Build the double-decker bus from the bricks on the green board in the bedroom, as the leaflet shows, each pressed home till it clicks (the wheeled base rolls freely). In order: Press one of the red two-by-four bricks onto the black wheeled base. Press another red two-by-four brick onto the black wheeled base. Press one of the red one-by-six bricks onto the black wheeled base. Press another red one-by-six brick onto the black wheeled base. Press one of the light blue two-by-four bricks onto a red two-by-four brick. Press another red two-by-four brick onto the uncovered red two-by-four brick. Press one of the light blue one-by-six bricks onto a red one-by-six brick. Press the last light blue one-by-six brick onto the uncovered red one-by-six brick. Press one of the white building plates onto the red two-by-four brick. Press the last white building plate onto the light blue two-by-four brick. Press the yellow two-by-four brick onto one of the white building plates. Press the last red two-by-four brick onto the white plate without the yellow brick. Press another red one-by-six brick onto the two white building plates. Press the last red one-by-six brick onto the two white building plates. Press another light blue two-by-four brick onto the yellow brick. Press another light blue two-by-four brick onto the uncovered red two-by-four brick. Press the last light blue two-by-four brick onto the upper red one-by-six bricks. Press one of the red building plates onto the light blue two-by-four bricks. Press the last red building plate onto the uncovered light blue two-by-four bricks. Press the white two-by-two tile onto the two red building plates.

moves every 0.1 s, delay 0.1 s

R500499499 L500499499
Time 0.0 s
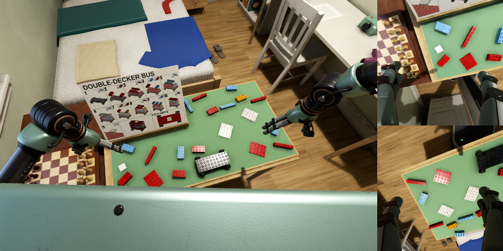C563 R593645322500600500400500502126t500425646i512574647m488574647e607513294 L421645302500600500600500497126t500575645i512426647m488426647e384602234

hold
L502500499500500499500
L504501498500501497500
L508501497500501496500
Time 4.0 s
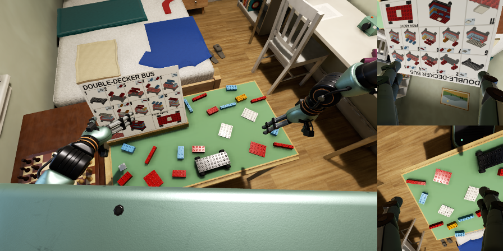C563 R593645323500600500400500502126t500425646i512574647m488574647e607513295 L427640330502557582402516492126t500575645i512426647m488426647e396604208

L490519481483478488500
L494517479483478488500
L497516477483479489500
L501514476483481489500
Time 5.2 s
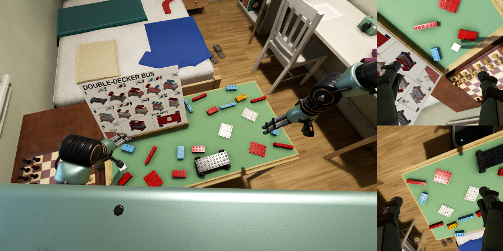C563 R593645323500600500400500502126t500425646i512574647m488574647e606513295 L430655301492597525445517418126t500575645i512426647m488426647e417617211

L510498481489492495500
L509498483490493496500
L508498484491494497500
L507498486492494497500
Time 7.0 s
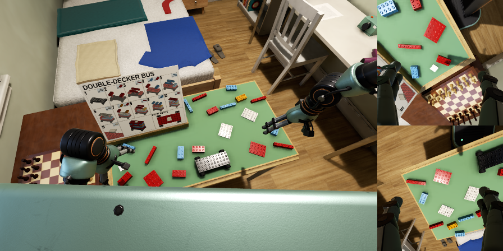C563 R593645323500600500400500502126t500425646i512574647m488574647e607513295 L438653288500600500461500408126t500575645i512426647m488426647e424620214

hold
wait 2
R499499498501502501500
R499500498501503502500
R498500499501504503500
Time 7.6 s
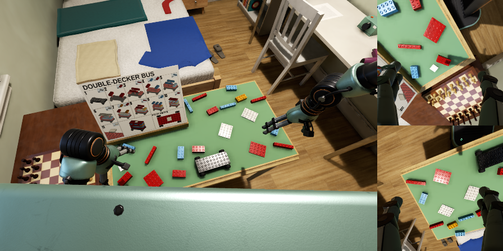C563 R593645322498600501400498505126t500425646i512574647m488574647e608513294 L438653288500600500461500408126t500575645i512426647m488426647e424620214

R498500499501505504500
R498499499502507505500
R498499499503508506500
R497499500503509506500
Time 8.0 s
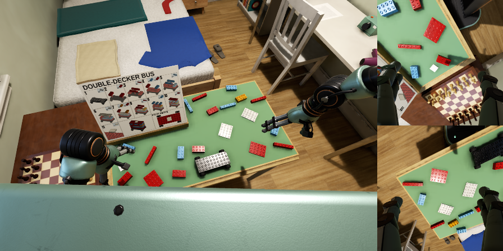C563 R592645323493600503401493512126t500425646i512574647m488574647e611514292 L438653288500600500461500408126t500575645i512426647m488426647e424620214

R497500500503511507500
R497499501503512508500
R497499501503513509500
R496499502504514510500
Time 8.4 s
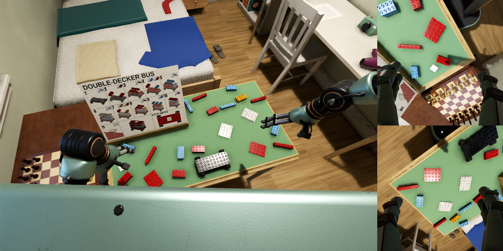C563 R591645323484598509405482527126t500425646i512574647m488574647e617517287 L438653288500600500461500408126t500575645i512426647m488426647e424620214

R496499502504515511500
R497498503505516512500
R498497504505517512500
R498497505505519512500
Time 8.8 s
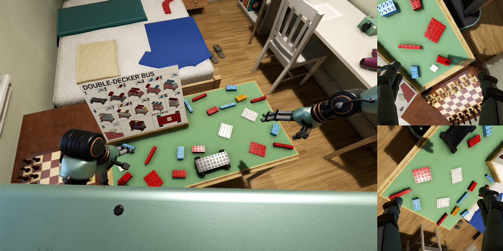C563 R589645325471594520417465545126t500425646i512574647m488574647e625522279 L438653288500600500461500408126t500575645i512426647m488426647e424620214

R498497505505519513500
R499496506505520514500
R501496506505521515500
R502496506505522515500
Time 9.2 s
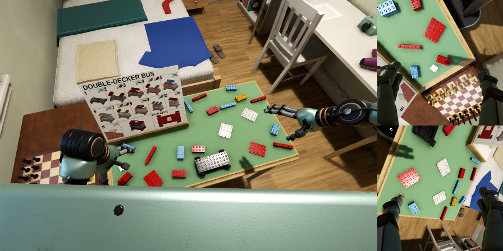C563 R589644329462585535441448562126t500425646i512574647m488574647e633529268 L438653288500600500461500408126t500575645i512426647m488426647e424620214

R503496506505523515500
R504496506505523515500
R505496506505523516500
R506497506504525517500
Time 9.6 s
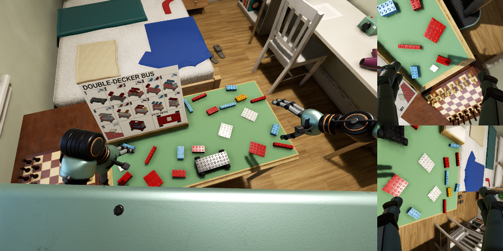C563 R590643332459574554476434572126t500425646i512574647m488574647e638540254 L437653288500600500461500408126t500575645i512426647m488426647e424620214

R508498505504525517500
R509499503504525517500
R510501502504526518500
R510502500503525518500
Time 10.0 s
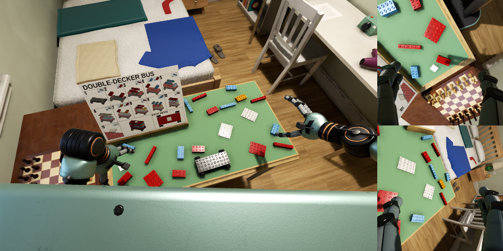C563 R594642335465560572519430569126t500425646i512574647m488574647e640553240 L437653289500600500461500408126t500575645i512426647m488426647e424620215

R510504499502525519500
R509506498502526520500
R508508497502526520500
R507510495501526519500
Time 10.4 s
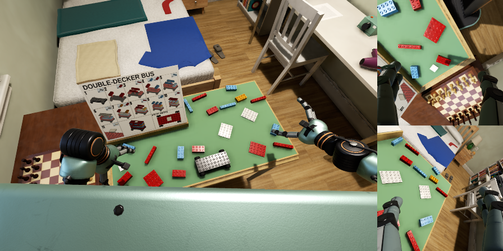C563 R599644335478550584560439552126t500425646i512574647m488574647e636568226 L437653289500600500461500408126t500575645i512426647m488426647e424620215

R506512493500525519500
R504514492500524520500
R504516492499525520500
R504517492498526520500
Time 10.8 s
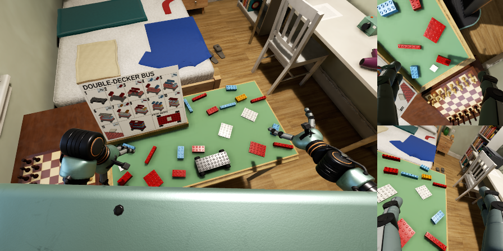C563 R603651332498546589591464521126t500425646i512574647m488574647e623588212 L437653289500600500461500408126t500575645i512426647m488426647e424620215

R503519491497527520500
R502521490497527519500
R498523489496526518500
R494526487494526519500
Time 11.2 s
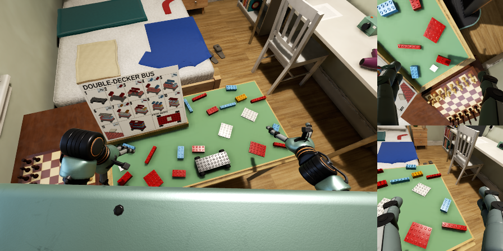C563 R604658329515551585599488490126t500425646i512574647m488574647e612599207 L438653289500600500461500408126t500575645i512426647m488426647e424620215

R489526487493524519500
R485526487492523519500
R483527486489524519500
R482526486487522517500
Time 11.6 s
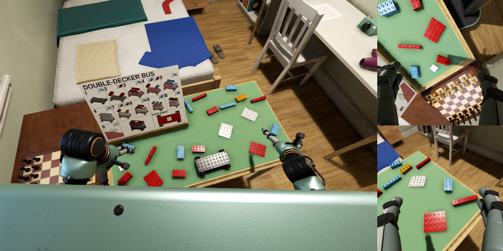C563 R600670324527565571589511457126t500425646i512574647m488574647e595610205 L438653289500600500461500408126t500575645i512426647m488426647e424620215

R481523487486519514500
R481519487486516512500
R480514487486514511500
R478512487486512511500
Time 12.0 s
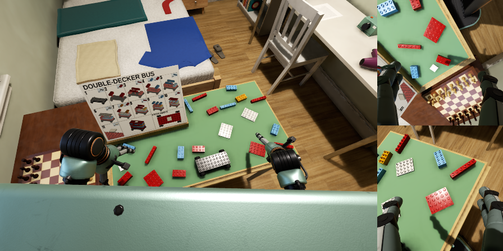C563 R591680317528584547570516430126t500425646i512574647m488574647e579619211 L438653289500600500461500408126t500575645i512426647m488426647e424620215

R476510488486511511500
R475508488487509510500
R475505489488508509500
R475502490489506509500
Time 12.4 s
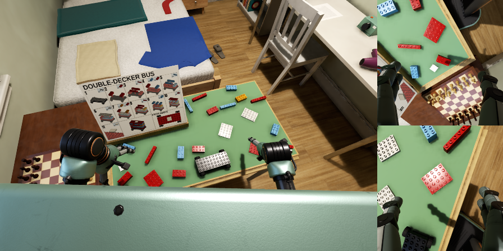C563 R582684312521593530559512420126t500425646i512574647m488574647e572622215 L438653289500600500461500408126t500575645i512426647m488426647e424620215

R475501491489506509500
R476499492490505508500
R477498492491504508500
R480497493492502507500
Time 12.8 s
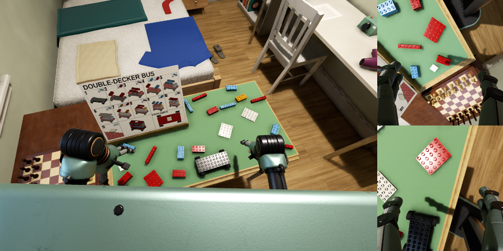C563 R570684308510599513550506414126t500425646i512574647m488574647e564625221 L438653289500600500461500408126t500575645i512426647m488426647e425620215

R482497494493502506500
R484497495494502505500
R486497495495501504500
R489497496496501504500
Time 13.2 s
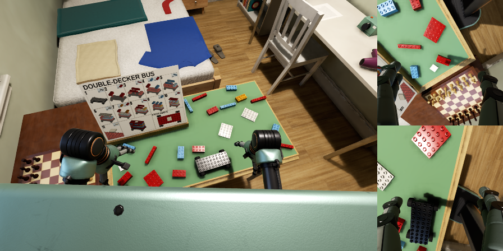C563 R564683306504600504548502412126t500425646i512574647m488574647e561625224 L438653289500600500461500408126t500575645i512426647m488426647e425620215

R492497497497501503500
R496498498498500502500
R498499499499500501500
hold
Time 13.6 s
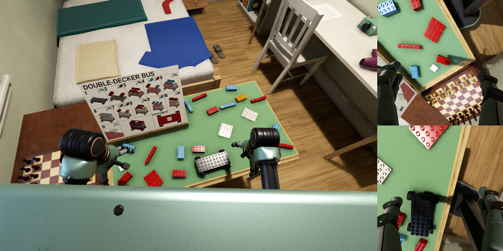C563 R561683305500600500547500412126t500425646i512574647m488574647e559625225 L438653289500600500461500408126t500575645i512426647m488426647e425620215

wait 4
R501499498
hold
hold
hold
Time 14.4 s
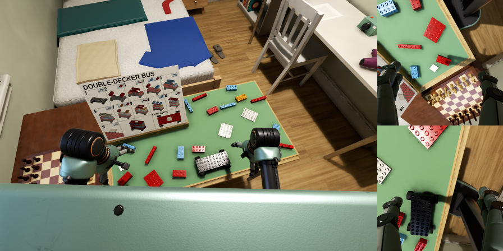C563 R561683305500600500547500412126t500425646i512574647m488574647e559625225 L438653289500600500461500408126t500575645i512426647m488426647e425620215

R500504500t500507500i500493500m500493500
R500511500t500512500i500488500m500488500
R500518499t500511500i500489500m500489500
R500522499t500509499i500490499m500490499
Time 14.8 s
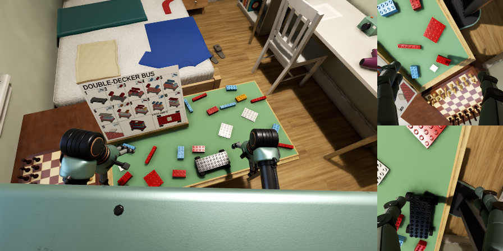C563 R561686305500600500547500412114t500434646i512565647m488565647e559625225 L438653289500600500461500408126t500575645i512426647m488426647e425620215

R500519499t500507500i500489500m500489500
R500513499t500506500i500490500m500490500
Rt500506500i500495500m500495500
R500501499t500506500i500497500m500497500
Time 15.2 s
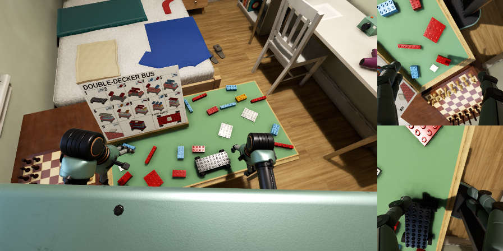C563 R561693304500600500547500412092t500443646i512553647m488553647e559625225 L438653289500600500461500408126t500575645i512426647m488426647e424620215

Rt500503501i500494500m500494500
Rt500498500i500499500m500499500
Rt500501500
Rt500512500i500492500m500492500 B500500501
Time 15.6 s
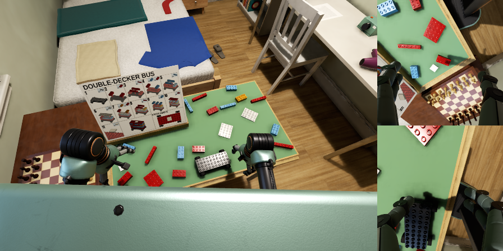C563 R561693304500600500547500412088t500445646i512550647m488550647e559625225 L438653289500600500461500408126t500575645i512426647m488426647e425620215

Rt500503500i500498500m500498500 B498498509
Ri500501500m500501500 B495496525
Rt500496499i500505500m500505500 B492493543
B490490557
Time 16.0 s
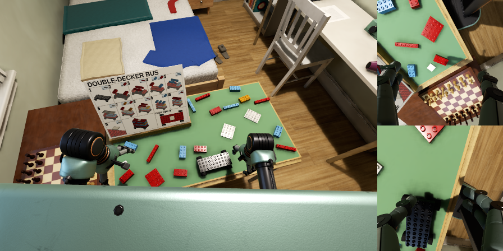C563 R561693304500600500547500412082t500449646i512548647m488548647e559625224 L438653288500600500461500408126t500575645i512426647m488426647e424620215

B488488567
B487487571
B488488568
B490490560
